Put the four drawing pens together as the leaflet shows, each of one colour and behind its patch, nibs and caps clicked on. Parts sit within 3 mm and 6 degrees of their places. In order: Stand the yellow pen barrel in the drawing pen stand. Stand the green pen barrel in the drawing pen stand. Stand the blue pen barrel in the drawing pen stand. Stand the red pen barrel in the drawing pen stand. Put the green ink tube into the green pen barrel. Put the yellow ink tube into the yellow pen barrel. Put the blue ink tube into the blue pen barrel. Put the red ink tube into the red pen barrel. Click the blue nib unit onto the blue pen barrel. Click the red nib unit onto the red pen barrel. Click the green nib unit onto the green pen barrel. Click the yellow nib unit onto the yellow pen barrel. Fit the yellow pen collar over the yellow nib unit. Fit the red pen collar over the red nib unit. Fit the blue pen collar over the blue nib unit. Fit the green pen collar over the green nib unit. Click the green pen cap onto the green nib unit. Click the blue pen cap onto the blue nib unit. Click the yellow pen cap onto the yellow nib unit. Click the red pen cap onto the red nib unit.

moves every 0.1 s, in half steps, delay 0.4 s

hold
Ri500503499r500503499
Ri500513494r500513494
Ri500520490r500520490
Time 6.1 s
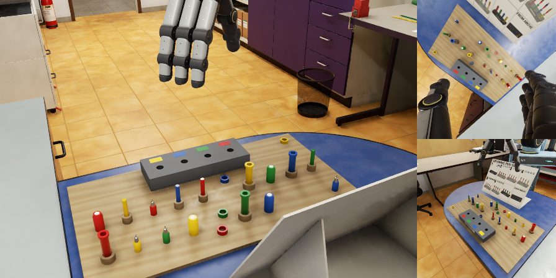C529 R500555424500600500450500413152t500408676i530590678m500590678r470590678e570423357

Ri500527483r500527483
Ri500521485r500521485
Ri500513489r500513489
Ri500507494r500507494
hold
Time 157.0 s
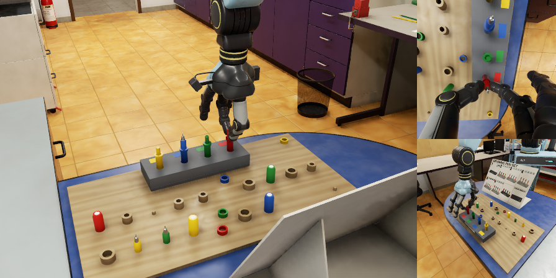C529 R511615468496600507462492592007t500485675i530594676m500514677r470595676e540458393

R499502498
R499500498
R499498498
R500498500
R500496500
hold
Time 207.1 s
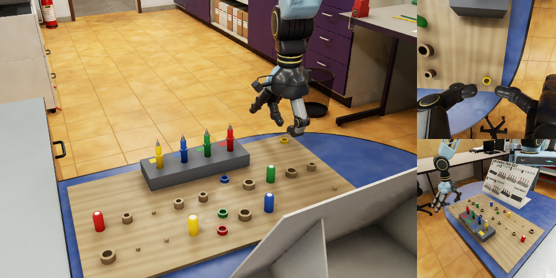C529 R548628490500600500462500593033t500470658i530622660m500526660r470624657e558473413

R500522500
R500518500
R500510500
R500504500
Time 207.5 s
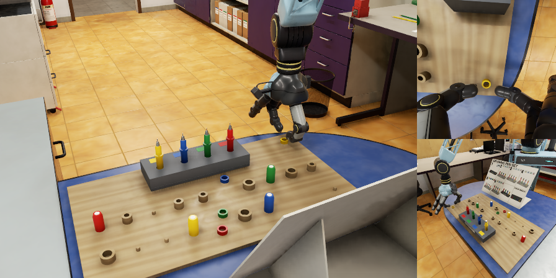C529 R548632491500600500462500593032t500471658i530625657m500526660r470624657e558477415

hold
hold
hold
hold
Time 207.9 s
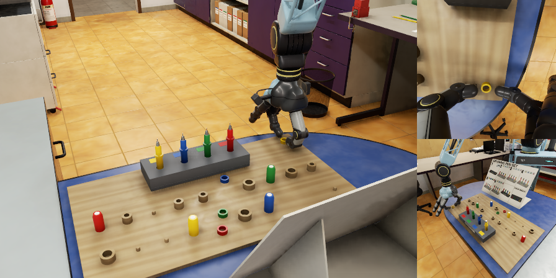C529 R548636491500600500462500593032t500472658i530625657m500526660r470624657e558479416

hold
hold
R500502500
hold
R500504500
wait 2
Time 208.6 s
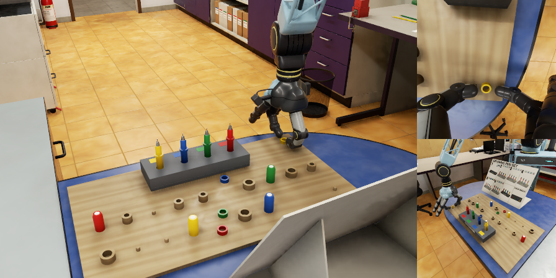C529 R548636491500600500462500593032t500472658i530625657m500526660r470624657e558479416

hold
hold
R499502498
hold
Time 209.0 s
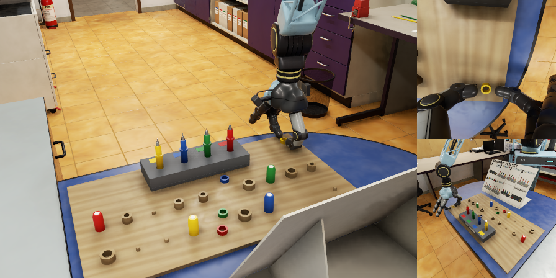C529 R548637491500600500462500593032t500472658i530625657m500526660r470624657e558480416

R500502500
R500502500
hold
R500504500
hold
R502502499
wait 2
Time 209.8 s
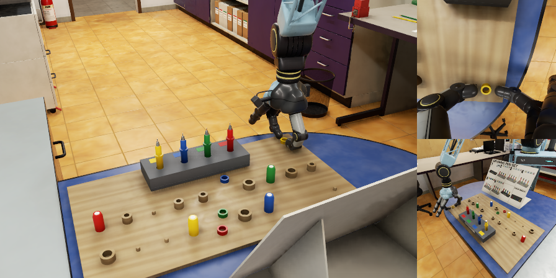C529 R548638491500600500462500593031t500472658i530625657m500526660r470624657e558480416

hold
Rt500504500m500496500
Rm500495500
Rt500504500
Rt500503500m500495500
Rt500503500m500495500
Rt500503500
R498502501t500503500m500495500
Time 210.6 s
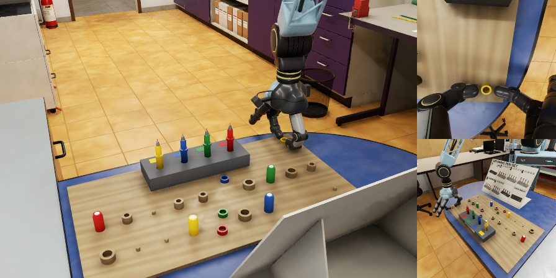C529 R548638491500600500462500593026t500474658i530625657m500523660r470624657e558480416

Rt500499500m500499500
Rt500501499i500497503m500497498r500497502
Ri500493506m500496498r500493506
R499496498t500503499i500493506r500492506
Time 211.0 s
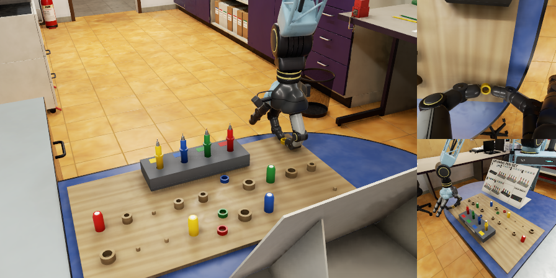C529 R549638491500600500462500593019t500476658i530625657m500518660r470624657e558480416

R499490498i500492506m500496499r500492506
R500482500t500503499i500492506r500492506
R500480500t500503499i500492506m500496499r500492505
R500478500i500492505r500492505
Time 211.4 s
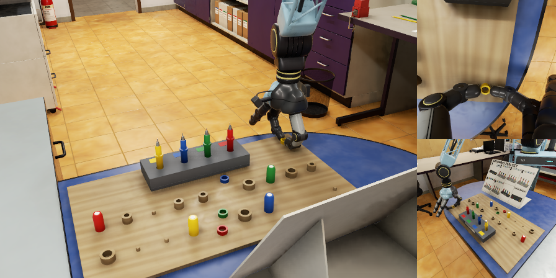C529 R548638491500600500462500593016t500477657i530622659m500517659r470621660e558480416

R500482500i500494504m500495498r500492505
R500488500t500504499i500496503r500493504
Ri500496502r500494503
R500500500i500498501
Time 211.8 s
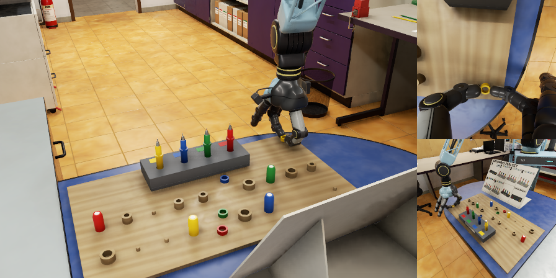C529 R548635491500600500462500593016t500477657i530612667m500516660r470611667e558478415

hold
Ri500498501
R500488500
R500474500
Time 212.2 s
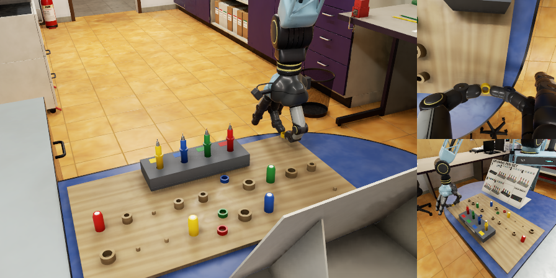C529 R548632491500600500462500593015t500478658i530606671m500516660r470602673e558477414

R500454500
R502440499
R501424497i500498501
R501412497
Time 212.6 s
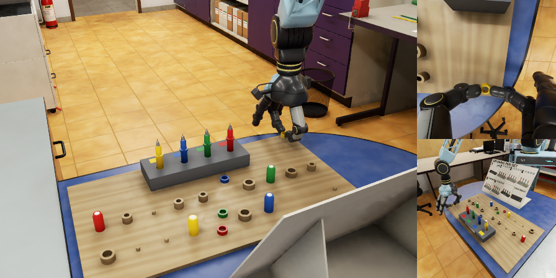C529 R548632491500600500462500593015t500478658i530603673m500516660r470600673e558476414

R496408497
R494408496
R471430485
R441456470
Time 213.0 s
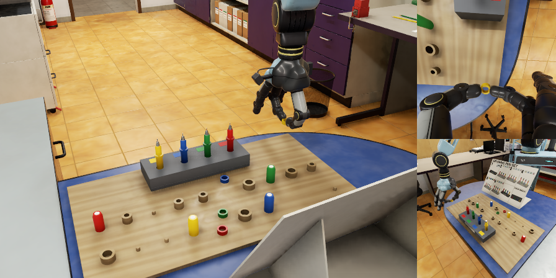C529 R548623491500600500462500593015t500478658i530602673m500516660r470600673e559469410

R417484460
R411496458
R414500459
R414502459
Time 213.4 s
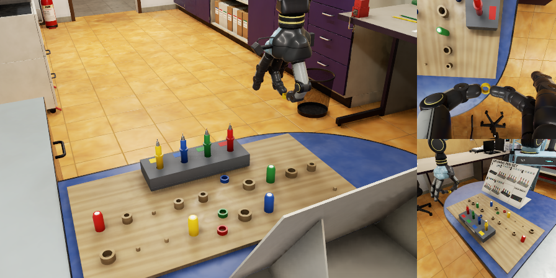C529 R547603489500600501462499593015t500478658i530601674m500516660r470600673e559458402

R416502458
R416500458
R415500456
R414500455
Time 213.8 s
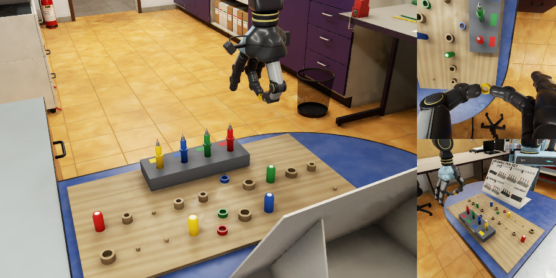C529 R529601481500600500462500593015t500478658i530601674m500516660r470600673e550456396

R414500455
R415500456
R417502456
R417504456
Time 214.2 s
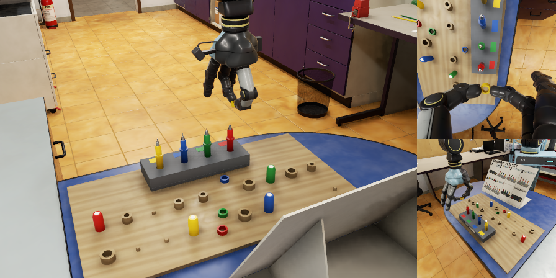C529 R512601473500600500462500593015t500478658i530601674m500516660r470600673e542455391

R416502458
R414502459
R417500460
R423498464
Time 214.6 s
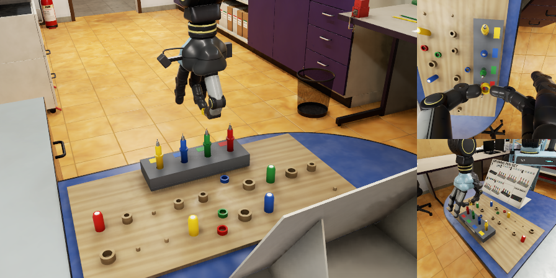C529 R497601465500600500462500593015t500478658i530601674m500516660r470600673e533455386

R443506474
R466526485
R486532493
R496526500
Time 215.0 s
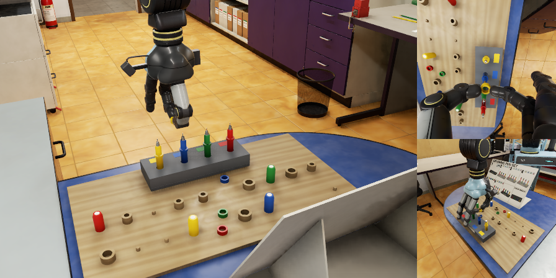C529 R478602455501600500462500593015t500478658i530601674m500516660r470600673e524457381

R500514500
hold
hold
hold
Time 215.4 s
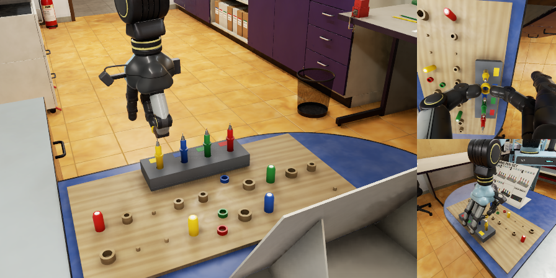C529 R469605452501600500462500593015t500478658i530601674m500516660r470600673e519461379

hold
hold
hold
hold
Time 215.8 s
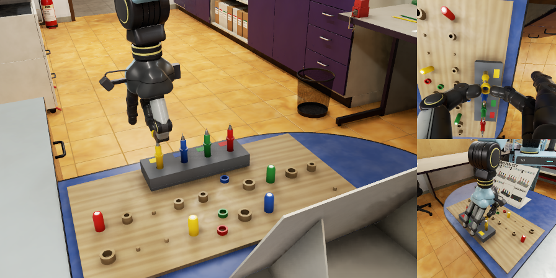C529 R469607452500600500462500593015t500478658i530601674m500516660r470600673e519462380

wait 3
R502502499498500501500
R502508499496500500500
R503512501494500501500
R501512502496500500500
R503510501
R502512499
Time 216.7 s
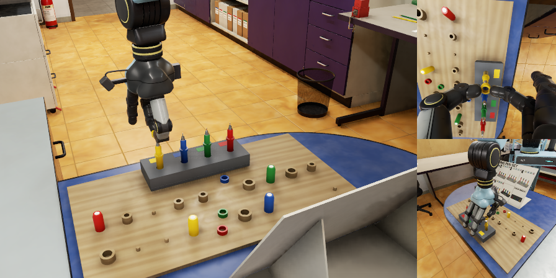C529 R469607452500600500462500593015t500478658i530601674m500516660r470600673e519462380

R502514499
R502512499
R502510499
R500510500
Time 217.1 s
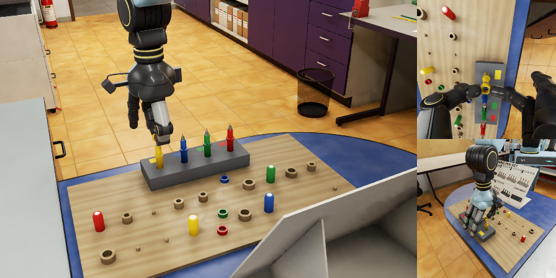C529 R469610452500600497462503592015t500478658i530601674m500516660r470600673e519464383

R501510502
R501508502
R500504500
R500504500
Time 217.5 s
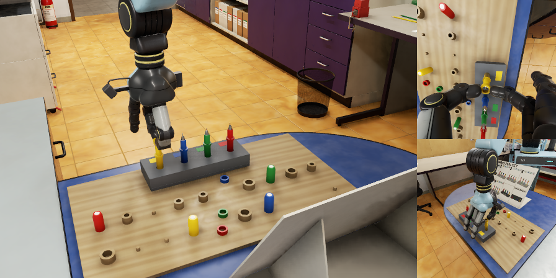C529 R470612451500600497462503593015t500478658i530601674m500516660r470600673e518465383

R500506500
R500508500
R500508500
R502508499
